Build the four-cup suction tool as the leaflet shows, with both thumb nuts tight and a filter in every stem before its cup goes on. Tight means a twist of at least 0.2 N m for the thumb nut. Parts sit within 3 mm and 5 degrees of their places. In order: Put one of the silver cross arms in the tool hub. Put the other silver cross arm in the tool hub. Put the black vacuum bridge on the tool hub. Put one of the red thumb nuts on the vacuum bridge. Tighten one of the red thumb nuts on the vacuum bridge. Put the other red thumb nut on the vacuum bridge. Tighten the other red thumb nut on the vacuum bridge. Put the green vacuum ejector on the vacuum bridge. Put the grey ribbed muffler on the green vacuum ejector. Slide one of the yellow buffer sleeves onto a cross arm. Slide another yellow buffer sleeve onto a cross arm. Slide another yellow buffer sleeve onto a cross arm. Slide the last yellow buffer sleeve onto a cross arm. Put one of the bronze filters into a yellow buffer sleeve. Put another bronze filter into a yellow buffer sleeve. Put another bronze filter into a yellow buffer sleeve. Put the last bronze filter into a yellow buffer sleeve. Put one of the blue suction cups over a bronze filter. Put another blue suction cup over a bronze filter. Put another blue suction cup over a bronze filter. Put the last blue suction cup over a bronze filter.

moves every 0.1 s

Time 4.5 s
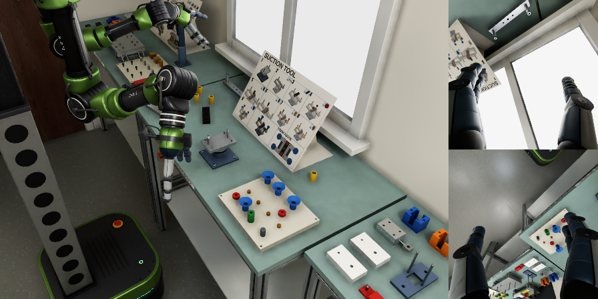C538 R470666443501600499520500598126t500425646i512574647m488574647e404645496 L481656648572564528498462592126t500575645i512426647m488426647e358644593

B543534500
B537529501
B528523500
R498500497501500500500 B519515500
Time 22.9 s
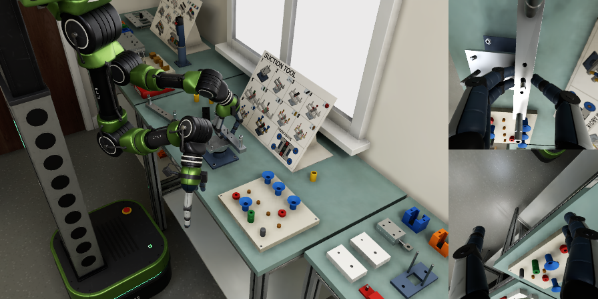C538 R476715462500600500520500598126t500425646i512574647m488574647e411694518 L503712546499600499587501549022t500520645i512480646m488481646e411662578

L500496501
L500499501t500482493i500517493m500517493
L500502501
hold
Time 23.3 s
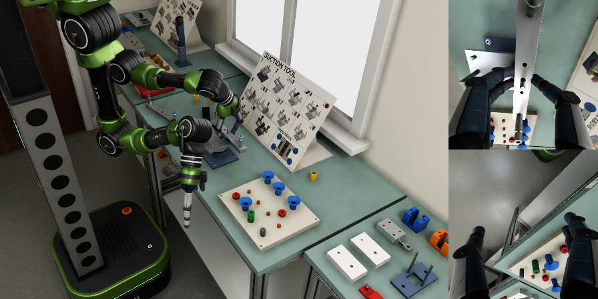C538 R476715462500600500520500598126t500425646i512574647m488574647e411694518 L503713547498600500587501549022t500520645i512481646m488481646e412661578

L499501501
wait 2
Lt500489497i500510497m500510497
Lt500498500i500502500m500502500
Lt500501500i500499500m500499500
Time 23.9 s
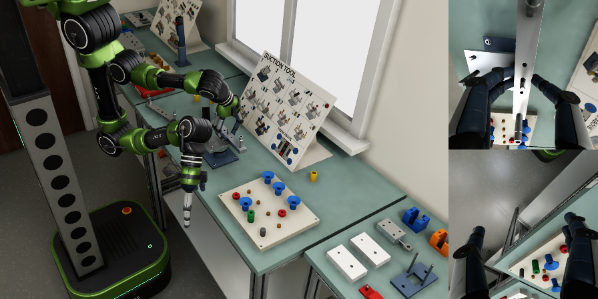C538 R476715462500600500520500598126t500425646i512574647m488574647e411694518 L503713547499600500587501549024t500521645i512479647m488479646e412661578

Lt500503500i500498500m500498500
Lt500504499i500497499m500497499
Lt500507500i500494500m500494500
Lt500507500i500493500m500493500
